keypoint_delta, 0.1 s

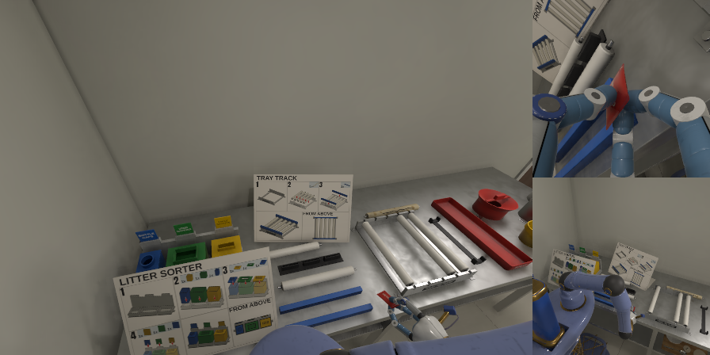R 411 760 314, -35 40 85, 15 92 -37, 3, tips 0 -13 146, 6 5 143, -6 5 143. Base. Camera 827, 0 61 79, 100 0 0

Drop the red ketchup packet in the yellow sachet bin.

R481468548458523465462514468t500513493i489492492m512492492 B500500500
